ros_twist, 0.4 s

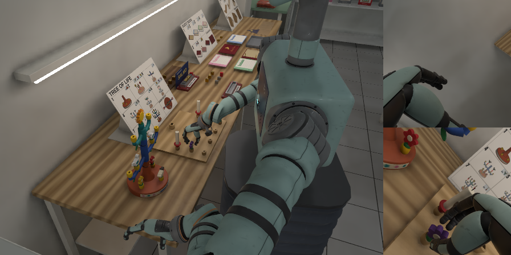R 290 -323 72, 0 0 -100, 97 -25 0, 26, tips 13 20 105, 18 59 106, 3 58 105. L 348 262 206, 42 0 -91, -91 0 -42, 81, tips 13 10 103, 18 -89 104, 3 -90 105. Base. Camera 178 705 925, 9 -80 -60, -99 -11 0

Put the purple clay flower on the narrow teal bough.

right_twist: {linear: {x: 0.000, y: 0.001, z: -0.021}, angular: {x: 0.00, y: 0.00, z: 0.00}}
right_gripper: {position: 0.026}
right_thumb: {thumb_x: 0.000, thumb_y: 0.000, thumb_z: 0.000}
right_index: {index_x: 0.000, index_y: 0.000, index_z: 0.000}
right_middle: {middle_x: 0.000, middle_y: 0.000, middle_z: 0.000}
left_twist: {linear: {x: 0.000, y: 0.000, z: 0.000}, angular: {x: 0.00, y: 0.00, z: 0.00}}
left_gripper: {position: 0.081}
left_thumb: {thumb_x: 0.000, thumb_y: 0.000, thumb_z: 0.000}
left_index: {index_x: 0.000, index_y: 0.000, index_z: 0.000}
left_middle: {middle_x: 0.000, middle_y: 0.000, middle_z: 0.000}
cmd_vel: {linear: {x: 0.000, y: 0.000}, angular: {z: 0.000}}
